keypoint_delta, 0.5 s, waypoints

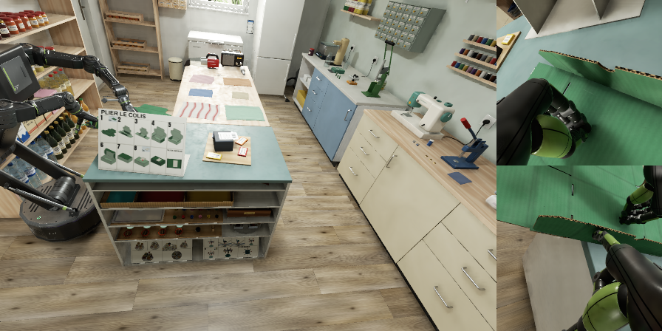R -816 787 1135, -14 97 -18, 61 23 76, 89, tips 15 -12 123, 29 143 96, 6 40 64, -10 38 59, -21 37 54. L -638 824 1283, 1 100 0, -75 1 67, 0, tips 13 -46 122, 21 -49 125, 5 -49 125, -13 -51 121, -27 -53 109. Base. Camera 1701, 8 63 77, 99 -12 0

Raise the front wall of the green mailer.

R501498506498500495502502503t500500500i495504496m500500500r500500500l501500500 L498506499496501503503501497t506473485i498516492m500508496r500500500l499500500 B500500500
